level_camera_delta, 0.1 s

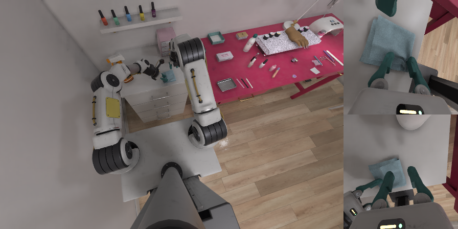R 16 651 627, -4 98 17, 97 0 26, 30. L -50 696 557, 64 76 14, 36 -14 -92, 28. Camera 722, 0 93 36, 100 0 0

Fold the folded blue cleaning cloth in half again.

R500500500 L500494498500500500504
